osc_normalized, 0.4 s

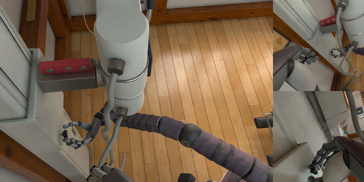R 822 168 1042, 57 71 41, -68 69 -24, 38, tips 15 13 140, 21 66 141, 4 65 141, -12 66 136, -27 68 120. L 440 216 1462, 0 0 -100, -100 0 0, 114, tips 15 24 137, 21 -109 141, 4 -109 141, -13 -110 136, -28 -111 118. Camera 377 258 2114, 28 -36 -89, -78 -63 1

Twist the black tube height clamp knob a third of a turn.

[0.000, 0.000, 0.000, 0.000, 0.000, 0.000, 0.52, 0.000, 0.039, 0.000, 0.001, 0.021, -0.001, 0.000, -0.023, -0.001, 0.000, -0.047, 0.000, 0.000, -0.040, 0.000, -0.002, 0.001, 0.000, 0.000, 0.000, 0.000, -1.00, 0.000, 0.000, 0.000, 0.000, 0.000, 0.000, 0.000, 0.000, 0.000, 0.000, 0.000, 0.000, 0.000, 0.000, 0.000]
